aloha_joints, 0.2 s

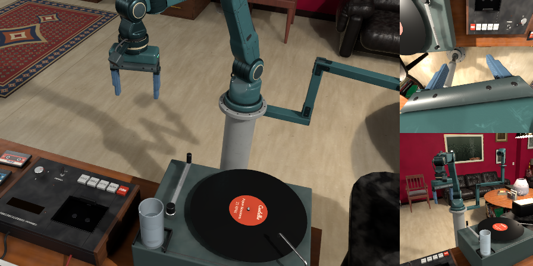R joints 26 21 77 1 82 -39, 423 -207 402, 0 0 -100, 22 -98 0, 88. Camera 1144 178 925, -75 -22 -63, -32 95 5
[0.451, 0.360, 1.344, 0.016, 1.437, -0.689, 0.80]

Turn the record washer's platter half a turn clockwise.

[0.316, 0.332, 1.406, 0.013, 1.402, -0.760, 0.73]
